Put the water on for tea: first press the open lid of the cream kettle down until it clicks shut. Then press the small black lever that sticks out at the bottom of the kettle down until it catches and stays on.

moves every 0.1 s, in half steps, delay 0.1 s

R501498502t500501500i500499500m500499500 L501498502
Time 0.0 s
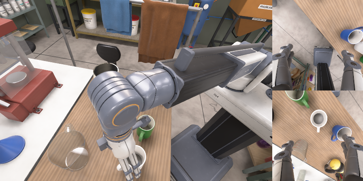C548 R494599280500600500557500418126t500425646i512574647m488574647e515542293 L543596208500600500443500582126t500575645i512426647m488426647e563540223

R502490514498500501500t500509500i500491500m500491500
R499480535496500501500t500512500i500488500m500488500
R494468563493500504500t500511499i500489499m500489499
R490456587490500506500t500508499i500490499m500490499
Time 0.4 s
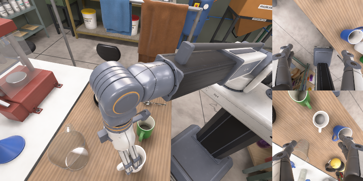C548 R493596286499600498557499418108t500437646i512562647m488562647e515539301 L543596208500600500443500582126t500575645i512426647m488426647e563540223

R489450601487500506500t500506500i500489500m500489500
R490450606487500506500t500506500i500488500m500488500
R490450606490500506500t500506500i500488500m500488500
R489450604490500506500t500507500i500488500m500488500
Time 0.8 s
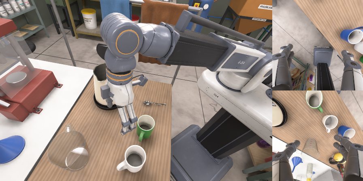C548 R491587305495599489557494418089t500444646i512550647m488550647e516534319 L543596208500600500443500582126t500575645i512426647m488426647e563540223

R489450604487500506500t500508500i500488500m500488500
R487452605487500506500t500509500i500488500m500488500
R489454607490500506500t500509500i500488500m500488500
R489454607490500506500t500509500i500488500m500488500 L503496500
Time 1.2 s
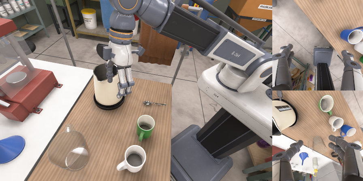C548 R488576330490597479557488419062t500454646i512534647m488534647e517525347 L543596208500600500443500582126t500575645i512426647m488426647e563540223

R490456606487500506500t500509500i500488500m500488500
R489460607487500506500t500511500i500488500m500488500
R487462608488500508500t500512500i500488500m500488500
R487464608490500506500t500512500i500488500m500488500
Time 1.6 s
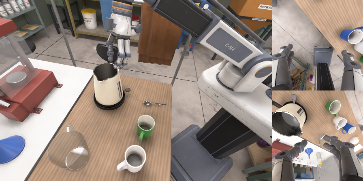C548 R484567352485594470558483420036t500467646i512520647m488520647e516520370 L543595208500600500443500582126t500575645i512426647m488426647e563540223

R488468610488500505500t500512500i500495500m500495500
R487472611487500506500t500509500i500494500m500494500
R485480612488500508500i500495500m500495500
R485490612490500506500t500506500i500494500m500494500
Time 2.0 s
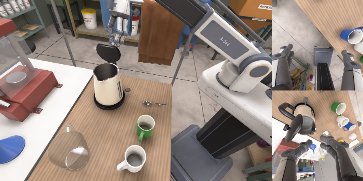C548 R481562373482591462559479422017t500478646i512513647m488513647e515517388 L543595208500600500443500582126t500575645i512426647m488426647e563540223

R484506611488502505500t500506500i500494500m500494500
R483522609487502506500t500506500i500494500m500494500
R483538594490500506500t500506500
R486550573491500505500t500506500
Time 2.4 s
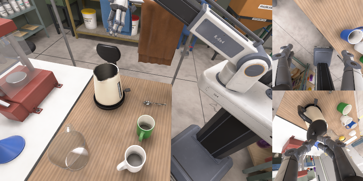C548 R477565396478586454559474424004t500485646i512506647m488506647e513520412 L543595208500600500443500582126t500575645i512426647m488426647e563540223

R492548546494500505500t500506500
R496536527495500504500t500506500
R501518510t500504500
R501506504t500508496i500493497m500493497
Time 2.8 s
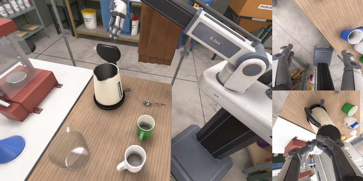C548 R475574404476583449560472425000t500492646i512504647m488504647e511530424 L543595209500600500443500582126t500575645i512426647m488426647e563540223

Rt500514492i500488494m500488494
Rt500521487i500483490m500483490
Rt500526482i500479487m500479487
Rt500525482i500479487m500479487
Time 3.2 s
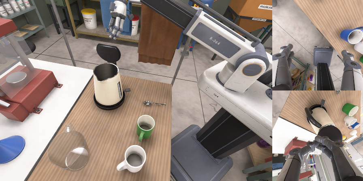C548 R475575405476583450560472425000t500497643i512501645m488501645e511531425 L543595209500600500443500582126t500575645i512426647m488426647e563540223

R504496499t500524484i500480488m500480488
R504494499t500522485
R504494499
Rt500521485
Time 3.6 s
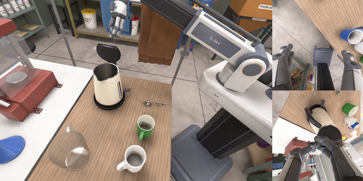C548 R475575405476583450560472425000t500500642i512499644m488499644e511530425 L543595208500600500443500582126t500575645i512426647m488426647e563540223

hold
hold
R496500480
R491506458
R487508445
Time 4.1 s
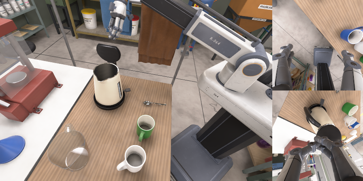C548 R474575402476583450560472425000t500500642i512499644m488499644e511531423 L543595209500600500443500582126t500575645i512426647m488426647e563540223

R488506442
R488502442
R489500441
R491500440t500520486i500481489m500481489
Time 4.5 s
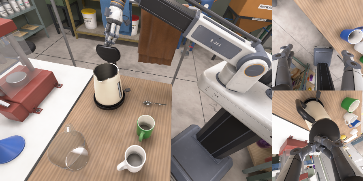C548 R471577390476583450560472425000t500500642i512498644m488498644e509532413 L543595209500600500443500582126t500575645i512426647m488426647e563540223

R492504441i500483490m500483490
R492512444t500521485i500483489m500483489
R493520446i500482489m500482489
R494528450
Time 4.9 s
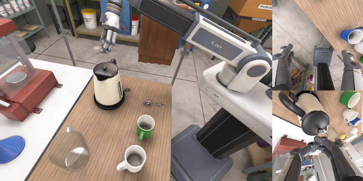C548 R469580376476583450560472425000t500500642i512498644m488498644e507535400 L543595208500600500443500582126t500575645i512426647m488426647e563540223

R495534457
R496534467
R496528477
R501522486
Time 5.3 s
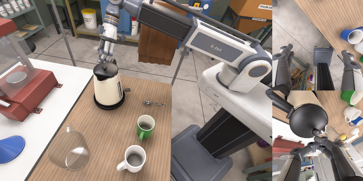C548 R467586369476583450560472425000t500500642i512498644m488498644e506540395 L543595208500600500443500582126t500575645i512426647m488426647e563540223

R502514493
R502506499
R504504502
R516492507i500483490
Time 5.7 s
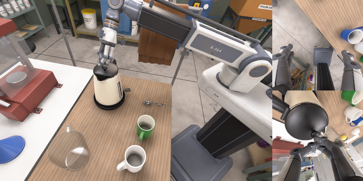C548 R467589367476583450560472425000t500500642i512498643m488498644e506543393 L543595208500600500443500582126t500575645i512426647m488426647e563540223

R536480514503502500500
R563480525507502502500
R585492535507502502500
R591520538507502502500
